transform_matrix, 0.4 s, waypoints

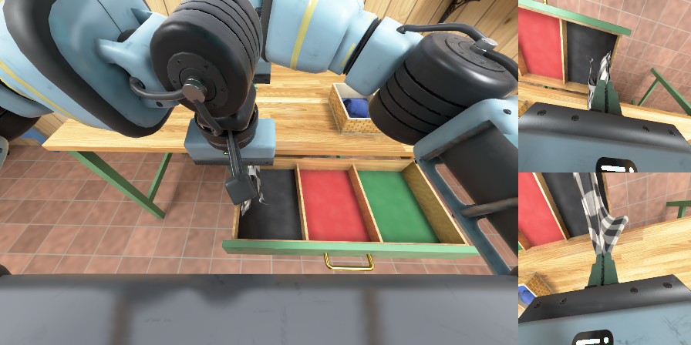R 599 32 979, 3 0 -100, 2 100 0, 2. L 385 35 981, 13 0 -99, 1 100 0, 3. Base. Head 0 55. Camera 203 0 1246, 57 0 -82, 0 -100 0
right matrix: -0.999 0.019 0.034 0.599 0.019 1.000 -0.001 0.032 -0.034 -0.001 -0.999 0.979; gripper: 0.002
left matrix: -0.992 0.013 0.128 0.385 0.013 1.000 -0.005 0.035 -0.128 -0.003 -0.992 0.981; gripper: 0.003
base: 0.000 0.000 0.000
head: 0.001 0.960

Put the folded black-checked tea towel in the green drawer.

right matrix: -0.999 0.019 0.034 0.573 0.019 1.000 0.000 0.096 -0.034 0.000 -0.999 0.937; gripper: 0.000
left matrix: -0.993 0.022 0.119 0.359 0.021 1.000 -0.006 0.100 -0.119 -0.003 -0.993 0.938; gripper: 0.000
